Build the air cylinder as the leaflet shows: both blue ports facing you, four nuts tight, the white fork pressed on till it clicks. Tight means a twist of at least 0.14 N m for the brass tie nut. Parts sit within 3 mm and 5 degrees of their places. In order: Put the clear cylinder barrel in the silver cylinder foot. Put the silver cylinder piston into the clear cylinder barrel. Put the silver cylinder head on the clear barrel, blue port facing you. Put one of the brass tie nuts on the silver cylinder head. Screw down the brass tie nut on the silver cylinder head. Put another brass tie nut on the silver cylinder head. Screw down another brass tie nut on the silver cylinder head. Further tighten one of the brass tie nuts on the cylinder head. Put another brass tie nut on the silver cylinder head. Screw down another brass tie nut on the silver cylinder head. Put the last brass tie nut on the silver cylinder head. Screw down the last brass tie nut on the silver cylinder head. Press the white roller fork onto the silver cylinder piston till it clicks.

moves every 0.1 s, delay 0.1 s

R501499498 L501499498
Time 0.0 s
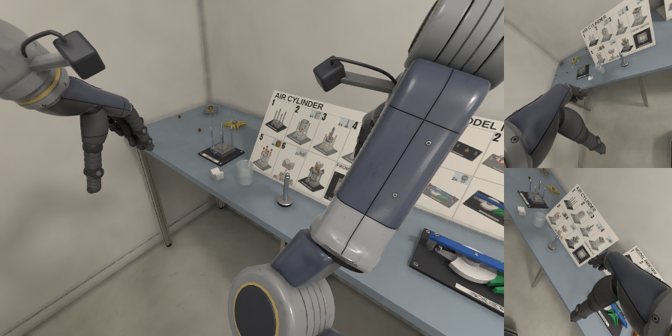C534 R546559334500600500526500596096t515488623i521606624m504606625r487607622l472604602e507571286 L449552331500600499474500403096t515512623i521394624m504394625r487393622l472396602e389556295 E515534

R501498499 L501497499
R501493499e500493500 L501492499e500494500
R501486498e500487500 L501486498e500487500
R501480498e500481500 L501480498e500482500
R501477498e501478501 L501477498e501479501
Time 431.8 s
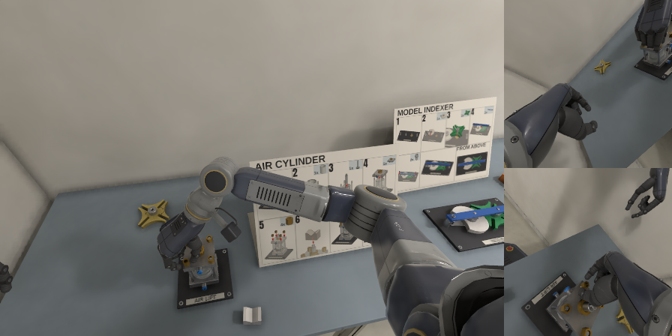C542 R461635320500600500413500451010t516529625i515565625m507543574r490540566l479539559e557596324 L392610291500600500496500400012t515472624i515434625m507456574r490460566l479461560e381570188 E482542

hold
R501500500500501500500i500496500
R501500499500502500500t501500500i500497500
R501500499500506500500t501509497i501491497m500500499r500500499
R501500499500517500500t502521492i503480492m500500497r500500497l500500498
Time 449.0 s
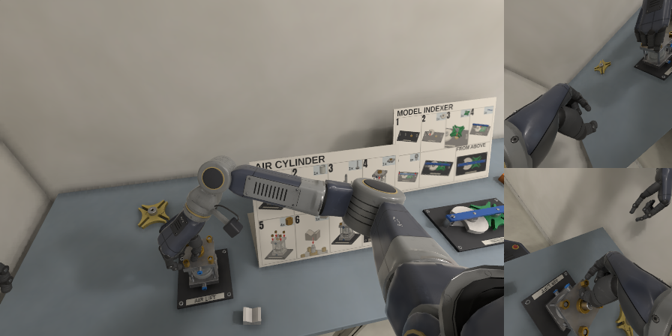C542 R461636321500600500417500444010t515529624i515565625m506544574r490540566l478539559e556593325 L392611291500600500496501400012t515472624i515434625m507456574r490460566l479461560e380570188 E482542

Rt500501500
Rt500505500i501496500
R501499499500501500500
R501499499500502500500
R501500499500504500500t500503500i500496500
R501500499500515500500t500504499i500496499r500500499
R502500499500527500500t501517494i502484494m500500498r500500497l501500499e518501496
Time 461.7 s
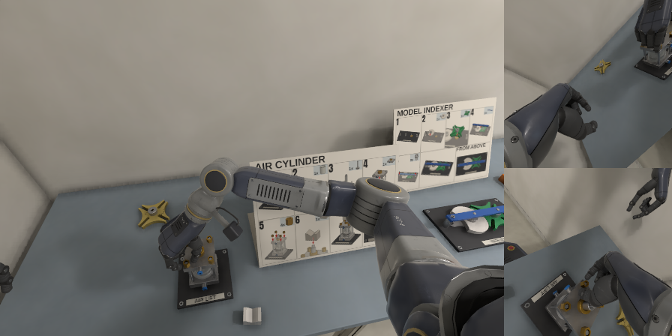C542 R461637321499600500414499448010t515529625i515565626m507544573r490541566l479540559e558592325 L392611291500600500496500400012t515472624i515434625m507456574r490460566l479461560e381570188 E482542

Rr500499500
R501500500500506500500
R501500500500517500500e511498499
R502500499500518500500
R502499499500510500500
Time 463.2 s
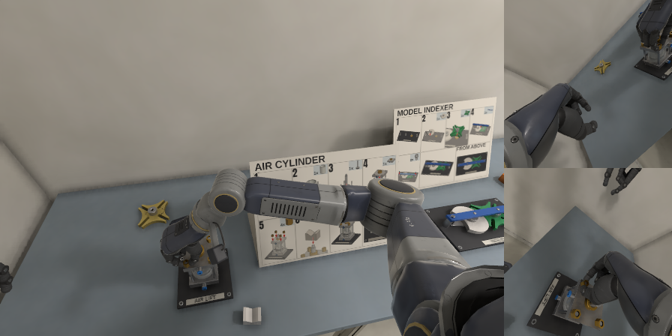C542 R461637321500600500400500495000t515536624i516559625m507544572r490540564l479540558e564592324 L392611291500600500496500400012t515472624i515434625m507456574r490460566l479461560e381570188 E482542

R501499499500544500500t503521492m500500497r500500497
R501499499500547500500i504479491m500500497r500500497l500500498
R501499499500549500500t504520493i504480492m500500497r500500497l501501498
R501499499501550500500t504519493i504481492m500500497l501501498
R501499499501551500500t504518493i502482493m500500497r500501497l500501498e451513496
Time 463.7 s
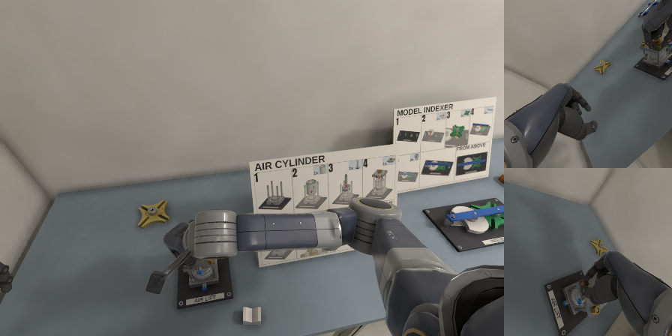C542 R461636321500600500438500578000t514536624i520558625m507544567r490540559l479540554e552603320 L392610291500600500496500400012t515472624i515434625m507456574r490460566l479461560e380570188 E482542

R500500499500550500500t505516494i499484493m500500497l500500498
R500500499500546499500t506515495i499485494m500500497l500500498
R501500499500540499500t506515495i501487495m500501498r500501499l500501498e458500494
R502499499500530499500t505515495i502488496l500501499e470483505
R502499499500515499500m500501499r499501499
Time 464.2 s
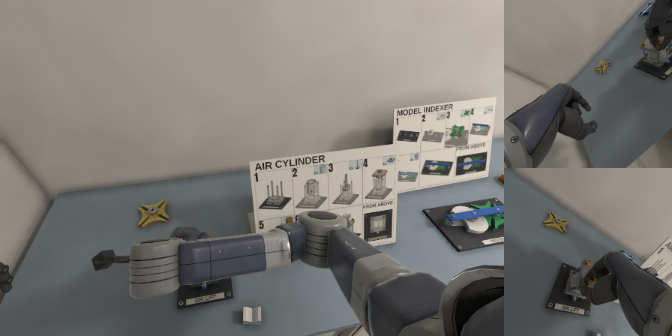C542 R461636321499600500507500600001t514535624i516558625m507545563r490541557l478541551e533606317 L392610291500600500496500400012t515472624i515434625m507456574r490460566l479461560e381570188 E482542

Rr499501499
Rt504514496i502488496
Rt503513496i502489496r500502499
Rt501507498i501494498r500501500
R501500500500499500500t500501500i500499500r500499500
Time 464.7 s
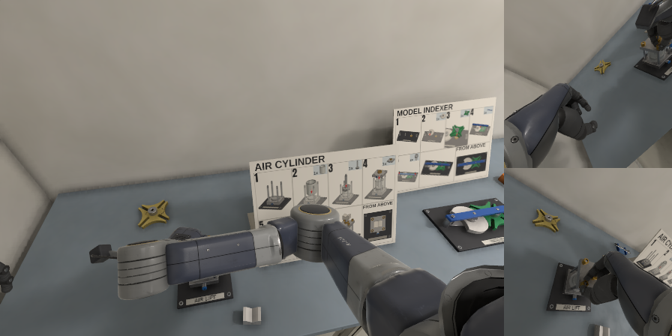C542 R461637321500600500515500599002t516535624i516558625m507545563r490543556l478541551e529603319 L392611291500600500496500400012t515472624i515434625m507456574r490460566l479461560e380570188 E482542

R501500500500489500500t500499500i500501500e509495506
R501499500500468500500t500498500i500503500r500499500
R501499500500452500500t500496500i500504500e548488514
R502500499500446500500i499504500
R502500499500445500500t499497500e555485506
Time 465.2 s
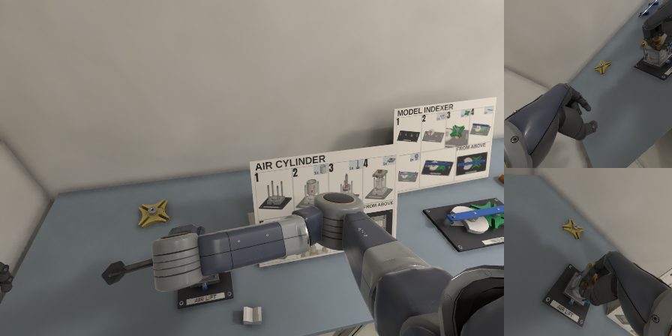C542 R461636321500600500463500593008t516531625i516562625m507545563r490541556l478541551e541599323 L392610291500600501496501400012t515472624i515434625m507456574r490460566l479461560e381570188 E482542

R502499499500445500500m500500501r500500501l500500501
R501499498499448500500m500500502r500500503l500499502e540471506
R501499499499454501500i500501500m500499507r500499504l501498505e527467507
R501499500499459501500m500499505r500499507l500499504
R501499500499461501500m500499507
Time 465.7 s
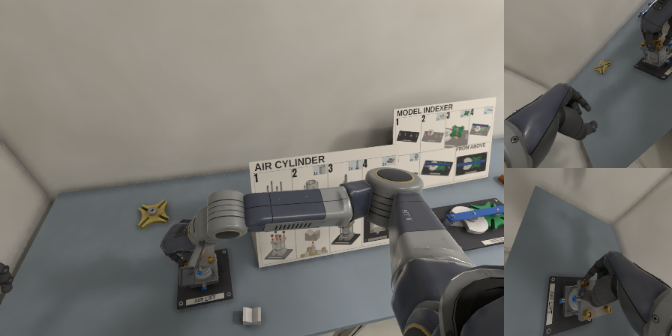C542 R461637321501600501403501524011t515529625i515565626m507544567r490541560l479540554e563587326 L392611291500600501496501400012t515472624i515434625m507456574r490460566l479461560e380570188 E482542

R501499500499461501500m499500505r500500504l500500502
R501499500499462501500m499500505r500500502
R500498499499472501500r500500502l500500502
R501499499500487501500m500500502l500500502
hold
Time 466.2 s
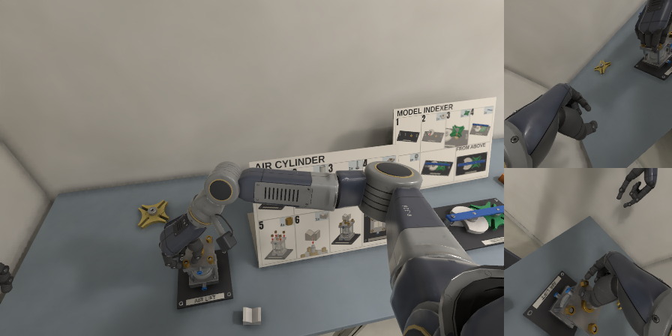C542 R461637321500600500407500464010t515529625i515565626m506544573r490540565l478540557e562584327 L392611291500600500496500400012t515472624i515434625m507456574r490460566l479461560e380570188 E482542

hold
R501499500500500500500
Rl501500501
Rt500506500i500494500l501499501
hold
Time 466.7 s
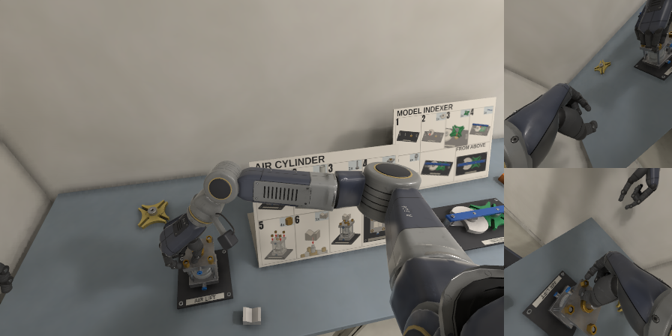C542 R461637321500600500407500463010t515529625i515565626m506544574r490540566l478540559e561585327 L392611291500600500496500400012t515472624i515434625m507456574r490460566l479461560e380570188 E482542

R501499499500501500500i501494500
R502499499500502500500t500505499i501494499
R502500499500505500500t501511496i502489496m500500497r500500497l500500498
R501500499500515500500t501514495i502486494l501500497e508495500
R501500499500526500500t502510496i502488495m500500497r500500497
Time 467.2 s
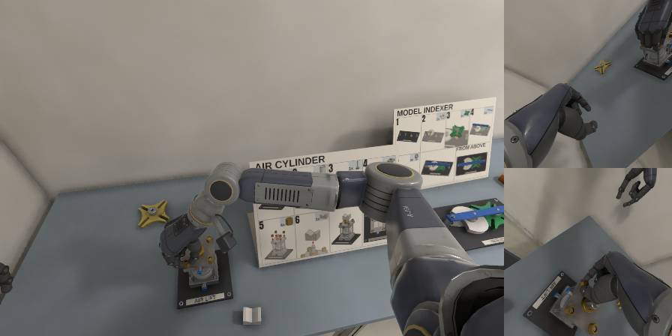C542 R461637321500600500405500470001t515536624i516559625m506544573r490540565l479539559e562584327 L392611291500600500496500400012t515472624i515434625m507456574r490460566l479461560e381570188 E482542

R502500498500533500500t502513496i502487496m500500497r500500497l501501497e508500498
R502499498500536500500t503519493i503482493m500500497r500500497
R501499498500538500500t503522491i504477490m500500497l500500498
R500500499500541500500t503520492i504478491m500500497r500500497l500500498
R500499499501544500500t503518493i503480492m500500497l500500498
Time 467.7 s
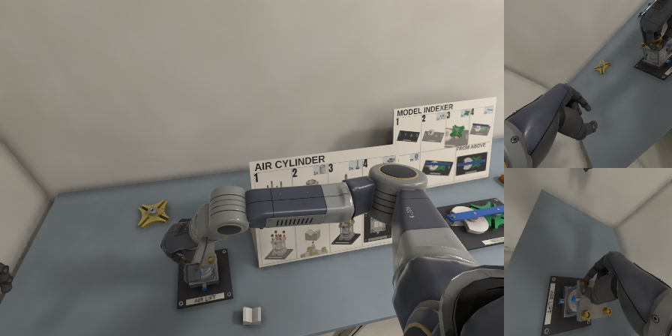C542 R461637321501600500406501533000t514536624i516558625m506544569r490540561l479539555e564585327 L392611291500600500496500400012t515472624i515434625m507456574r490460566l479461560e380570188 E482542

R501499499501547500500t504517494i503482493m500500497r500501497l500501498
R501500500500550500500t504516495i503484494m500500497l500501498e456519497
R501500500500551500500t504514495i503485495m500500497
R501499499501549499500t503513496i501487496r499501499l500501499e448513493
R501500499501543499500t503512496i501490496m500501498l500501499
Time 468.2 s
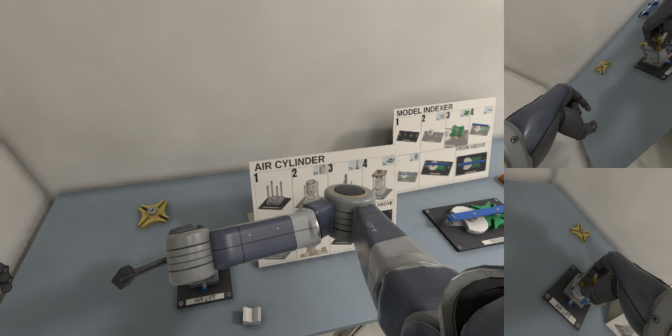C542 R461637321499600500476500597001t515535624i517558625m506544564r490541557l479541552e540597324 L392611291500600500496500400012t515472624i515434625m507456574r490460566l479461560e380570188 E482542

R501500499500536499500t503511497i501491497r500501499
R501500499500522499500t503509498i500494498r500501499
R502500499500508499500t504508498r500502499
Rm500500501
Rt503506498i500495498r500500501l500500501
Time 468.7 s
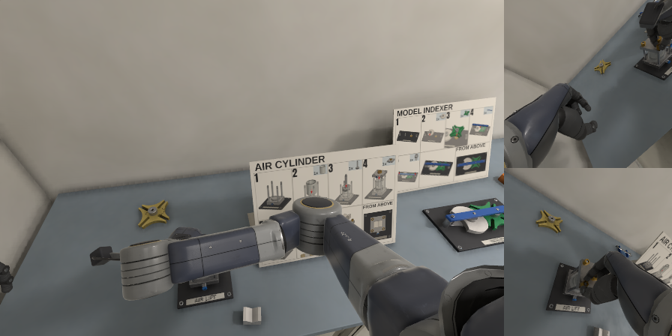C542 R461637321499600500511500599002t515535624i516558626m506545563r490543556l478542551e530600321 L392611291500600500496500400012t515472624i515434625m507456574r490460566l479461560e380570189 E482542

R501500499t502505499i501496499
Rt500502500i500499500r500499500
R501500499500498500500t499499500i500501500m500500499r500500499l500500499
R501500500500482500500t500498500i500502500e516493508
R501500500500464500500t500497500i500503500
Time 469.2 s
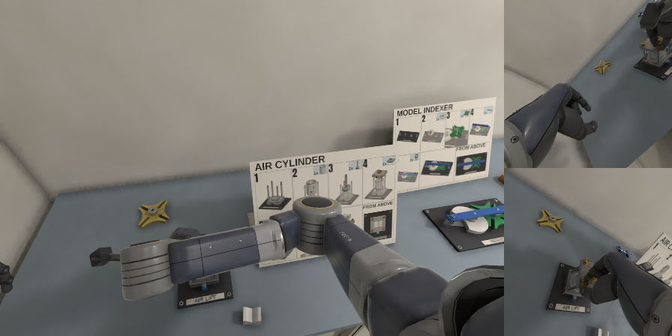C542 R461637321500600500506500600004t515534625i516560626m506545563r490542556l478542551e530600321 L392611291500600501496501400012t515472624i515434625m507456574r490460566l479461560e381570188 E482542

R502499500500456500500t500496500i499504500e545487512
R502499499500454500500t500495500i499505500m500501503r500499502l500500501
R502500498499453500500t499497500m500499506r500498506l501498505e548485505
R501499498499453501500t500499500i500501500m500497506r500500505l501499504
R501499499500454501500m500499505r500499504l501498506e537480502
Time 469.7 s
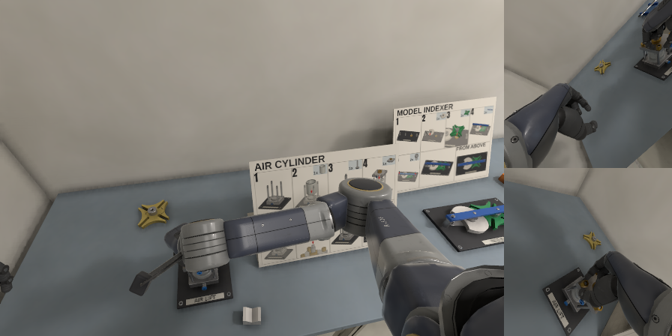C542 R461637321501600500430501571012t515528625i515565626m507545566r490541560l478540554e552593326 L392610291500600500496501400012t515472624i515434625m507456574r490460566l479461560e380570188 E482542

R501499499500455501500m500500502r500500502
R501499500499458501500m500500502r500500502l500499504
R501499500499461501500m500500502r500500502
R501499500500462501500r500500502
R501498500500461501500m500500502r500500502
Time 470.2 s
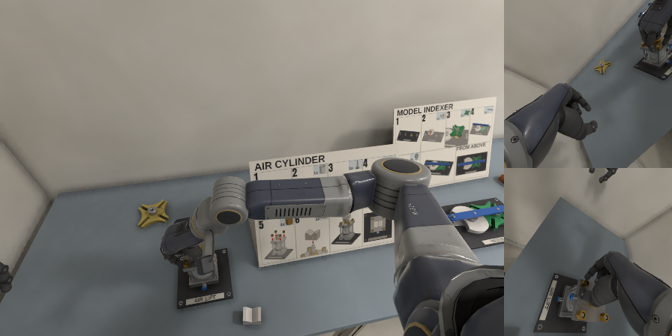C542 R461637321501600501400501493011t515529625i515565626m507543571r490541564l478539559e564581327 L392610291500600500496501400012t515472624i515434625m507456574r490460566l479461560e380570188 E482542

R500499499499463501500m500500502r500500502
R500499499499476501500m500500502
R501499499500490500500m499500502
hold
hold
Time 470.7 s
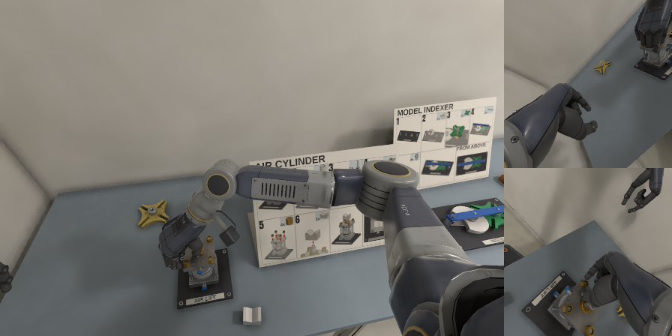C542 R461636321500600500410500457011t515529625i515565626m506543573r490541566l478539559e560584328 L392610291500600500496500400012t515472624i515434625m507456574r490460566l479461560e381570188 E482542

Rt500505500i500495500
R501500500500501500500t500506500i501494500
R501500500500502500500t500506500i501494500
R501500499500505500500t500506498i501494498
R501500499500515500500t500510496i501489496m500500497r500500497l501501498e508494500
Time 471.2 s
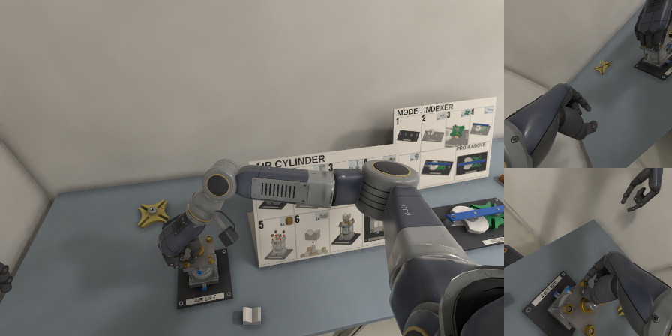C542 R461636321500600500409500460003t515534625i516560626m506543574r490541566l478539559e560584328 L392610291500600500496500400012t515472624i515434625m507456574r490460566l479461560e380570188 E482542

R502499499500525500500t501511496i501489496
R502499499500532500500t502512496i502489496l501501497e511497498
R502499499501536500500t503518494i503482493m501500497r500500497l501500498
R501499498501538500500t503519493i503480492m501500497l500500498
R501500498500539500500m500500497r500500497l500500498
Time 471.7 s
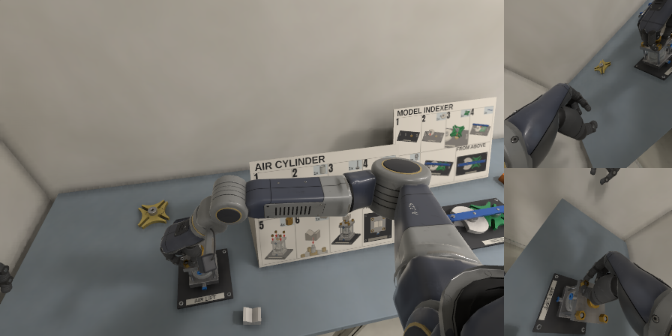C542 R461637321501600500402501519000t514536624i516558625m507544570r490541562l479540556e564582327 L392611291500600500496500400012t515472624i515434625m507456574r490460566l479461560e380570188 E482542

R501499499500541501500t503517494i503482493m500500497r500500497l500500498
R501499499501545500500t504516494i503483493m500500497l500501498
R501499499501550500500t504515495i503484494m500500497r500501497l500501498
R501499499500551500500t503514495i502485494m500500497l500501498e451518497
R501499499500549500500i503486495m500500497l500501498
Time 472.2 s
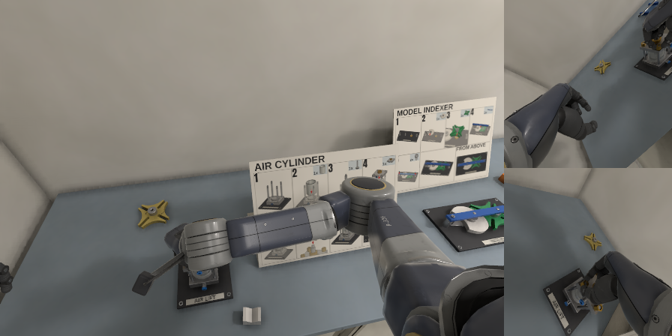C542 R461637321499600500443500582000t515536624i516558625m507544566r490541558l479541553e553592326 L392611291500600500496500400012t515472624i515434625m507456574r490460566l479461560e380570188 E482542

R501499499501544499500t502513496i502486495m500501498r499501498
R501499499501539499500t503514495i502487495m500501498e459508491
R501499499500526499500r499501499l500500499
Rr500501499
hold
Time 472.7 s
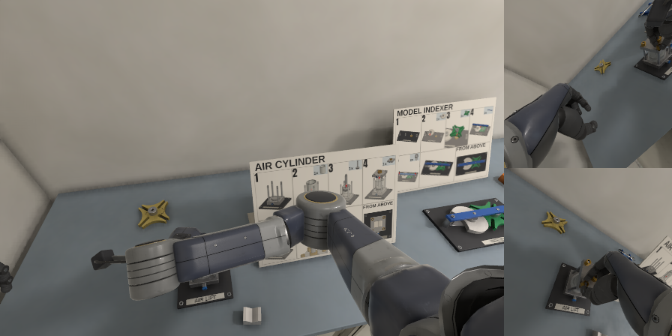C542 R461637321499600500505500600001t514535624i516558625m507545563r490542556l478542551e532598322 L392611291500600500496500400012t515472624i515434625m507456574r490460566l479461560e381570188 E482542

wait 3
Rt503515495i502486495
R501498499
hold
hold
Rt502509497i501490497
R501498499500496500500t500502499i500498499
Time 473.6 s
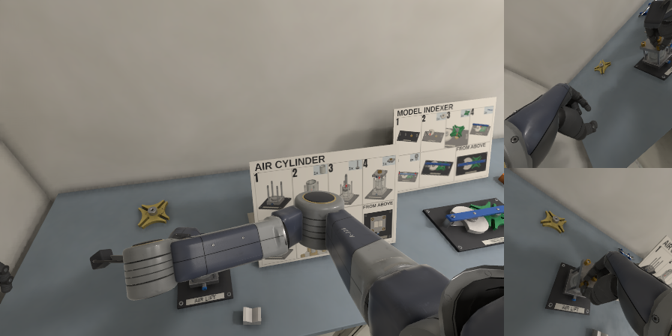C542 R461637321500600500505500600001t514535624i516558625m507545563r490543555l478542551e531598322 L392611291500600500496500400012t515472624i515434625m507456574r490460566l479461560e380570188 E482542

R501498499500480500500t500499500i500501500
R501499499500464500500t500498500i500502500e536491510
R502499499500456500500t500497500i499503500
R502500499500454500500t500496500i500503500e547486507
R502500499500453501500i500503500
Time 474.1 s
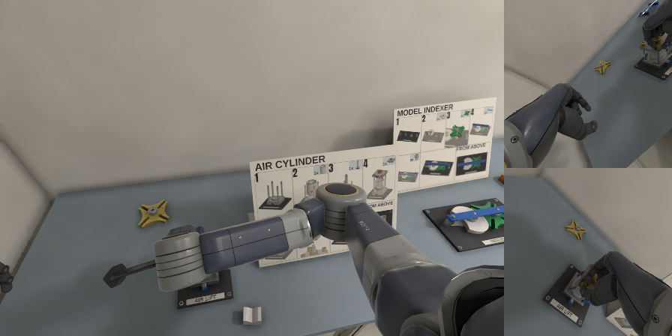C542 R461636321501600500460500592005t514533624i515561626m507545563r490543555l478542551e544595325 L392611291500600501496501400012t515472624i515434625m507456574r490460566l479461560e381570188 E482542

R502500499499453501500m500500502r500499502l500499501e543481502
R501499499499455500500m500499505r500499504l500499504
R501499500500457500500m500499504r500498507l500499503
R501500500499460501500m500499507l501499506e514476504
R501499500499462501500m500500505l501500503
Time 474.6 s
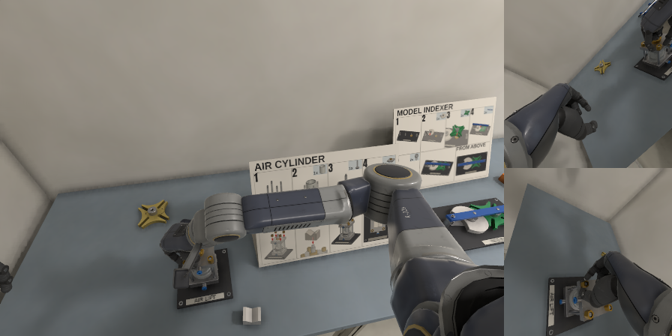C542 R461636320501600501405501530010t514530624i516564626m507544566r490541559l478541554e563584327 L392610291500600501496501400012t515472624i515434625m507456574r490460566l479461560e380570188 E482542

R501499501500464501500r500500502l500500503
R501499500499463501500m500500502r500500502l500500502
R501499499499462501500m499500502r500500502e485509501
R501499499500474501500t501499501m499500502r500500502
R501500499500489500500m500500502r500500502
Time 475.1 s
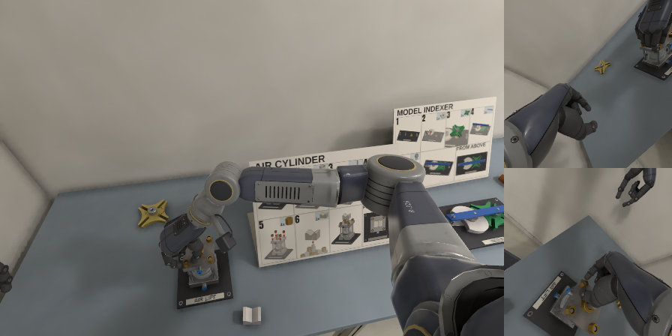C542 R461636321500600500408500461009t514530624i516564626m507543572r490540564l478540558e561581328 L392610291500600500496500400012t515472624i515434625m507456574r490460566l479461560e380570188 E482542

R501500499m500500502l501499501
R501499499500500500500i499500500
Rt500504500i500497500
Rt500507500i500494500
R502500500500501500500
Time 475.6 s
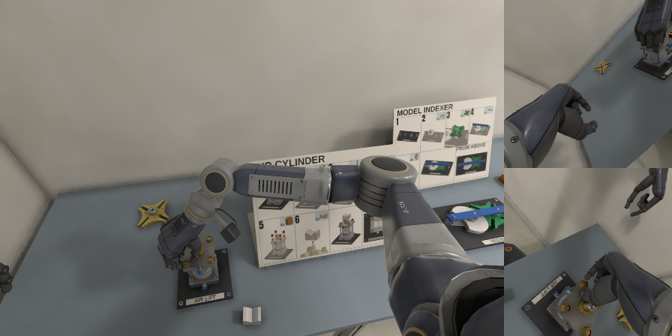C542 R461636321500600500412500452008t515530625i515563626m506543574r490540566l479539559e559582329 L392610291500600501496501400012t515472624i515434625m507456574r490460566l479461560e380570188 E482542

R502500499500502500500t500509498i501492498m500500499r500500499
R501500499500503500500t500502499i501498499m500501500r500499500
R501500499500512500500t500502499m500501500r500499500
R501499499500523500500i500499500
R501499499500531500500t501507498i500495499m500499499r500501499
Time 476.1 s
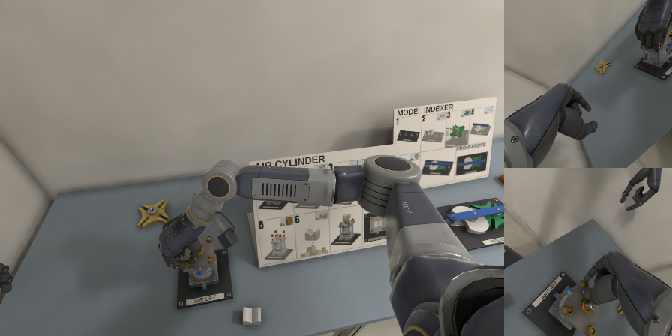C542 R461636321500600500406500465003t515534625i516559625m506544574r490540566l479539559e561581328 L392611291500600500496500400012t515472624i515434625m507456574r490460566l479461560e380570188 E482542

R501500499501535500500t502513496i501489496m500499497r500500498l500500498
R501500498500536500500t503518494i503484494r500500497e503497500
R501500498500537500500t502515495i502485495m500500497r500500497l501500497
R501499499500539500500i502486495m500500497r500500497
R500499499500541501500m500500497r500500497l501501497
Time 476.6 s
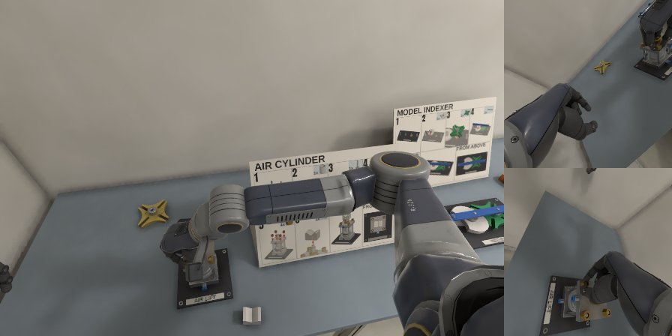C542 R461636320501600500405501530000t514536624i516559625m506544571r490540563l479539557e564579328 L392610291500600500496500400012t515472624i515434625m507456574r490460566l479461560e380570188 E482542

R500500499500546500500t503512496i502487495m500500497r500500497
R501499499500551500500i502489496m500500497r500500497l500500498e456522498
R501499499500551500500t503511497m500500497r500500497l500500498
R501500499500548499500i502490497m500500497l500500498e450514494
R501500499500542499500m500500497r500501498l500501498
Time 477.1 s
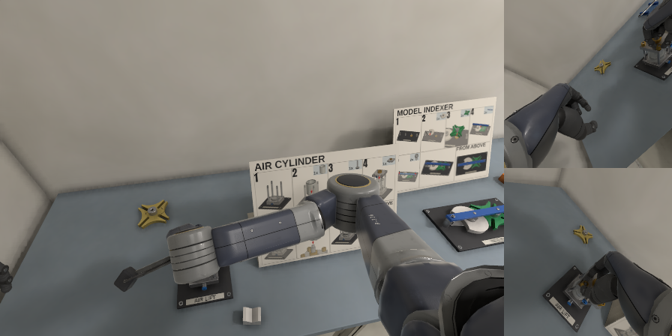C542 R461636321499600499463500593001t514535624i516558625m506544566r490540559l479540553e547591327 L392610291500600500496500400012t515472624i515434625m507456574r490460566l479461560e380570188 E482542

R501499499501533499500m500500497
R502499499500518499500t503510497i501491497m500501498l500501499
R502500499t503509497i501493497r499501499l500501499
Rt503507498i501494498
Rt502507498m500500501r499502500l500501500
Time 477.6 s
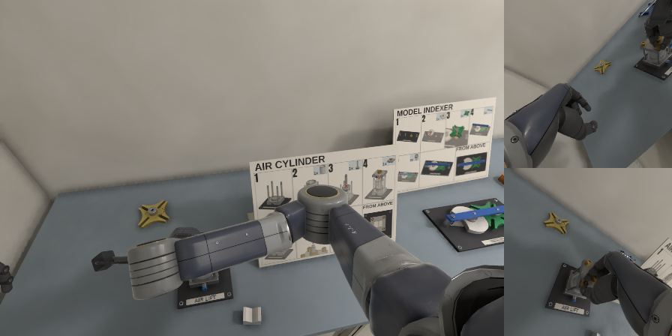C542 R461637321499600500501500600002t515535624i516559625m506545563r490541557l478541551e533595324 L392611291500600500496500400012t515472624i515434625m507456574r490460566l479461560e381570188 E482542

Rt502509497i501491497
Rt502511496i501489496r500501500
Rt501505499i500495499
R501499499500499500500t500499500i500501500m500500499r500499500
R501499499500484500500t500498500i500502500e514492506
R501500500500465500500t500497500i500503500
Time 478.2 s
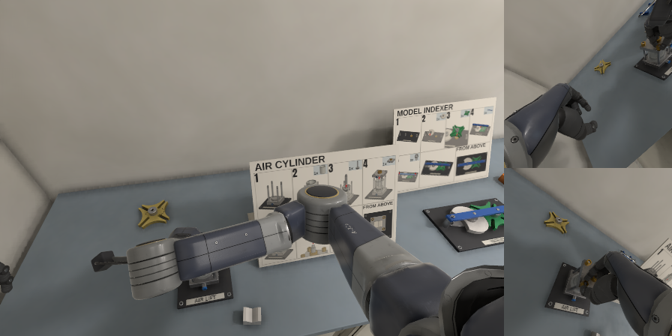C542 R461637321500600500497500600003t515534624i516560626m507545564r490542557l478542552e535594325 L392611291500600500496500400012t515472624i515434625m507456574r490460566l479461560e381570188 E482542

R502500500500454500500t500496500i500504500e548485510
R503499500500450500500t500496500
R502499499500449500500t500497500m500500502r500500501l500499501e549481504
R501500499500450501500m500498504r500500502
R501499499500465502500i499500500m500499507r500499506l501498503e528484500
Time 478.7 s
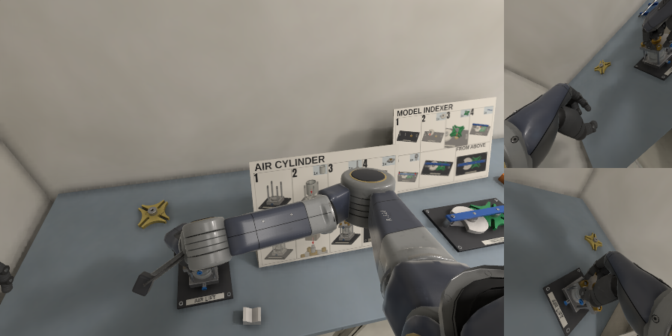C542 R461637321501600500427501569010t515530624i516564626m507545563r490541557l478542552e555587328 L392611291500600501496501400012t515472624i515434625m507456574r490460566l479461560e380570188 E482542

R501498500500485502500i499500500m500500504l500499503
Rm500500503r500500503l501499506
Rm500500502r500500502
Rr500500502l501499504
Rm500500502
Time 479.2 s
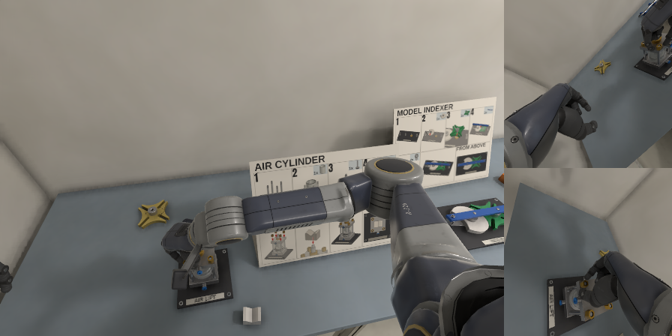C542 R461636321500600501409499542010t515529624i515565626m507543570r490540563l479540558e562582328 L392611291500600500496501400012t515472624i515434625m507456574r490460566l479461560e380570188 E482542

Rm500500502r500500502
R502500499m500500502
Rm500500502
Rm499500502
R501500499m499501502
hold
Rt500505500i500494500
hold
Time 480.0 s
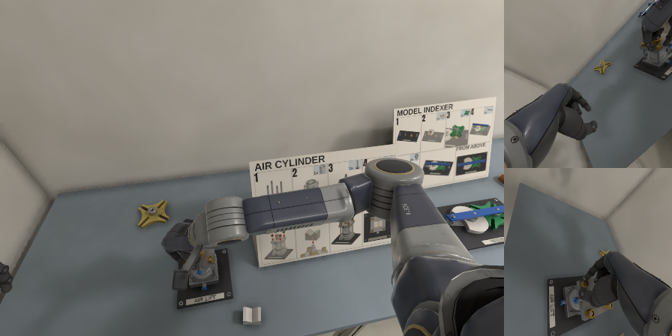C542 R461637321499600500409499542010t515529624i515565626m506544574r490540566l479539560e562582328 L392610291500600500496500400012t515472624i515434625m507456574r490460566l479461560e380570188 E482542

R501499499500501500500i501494500
R501499499500502500500t500501500i500497499
R501500499500504500500t501506498i502491497m500500498r500500499l500500499
R502500499500508500500t501513495i502485494m500500497r500500497l500500497
R502499499500514500500t502517494i503482493l501500497
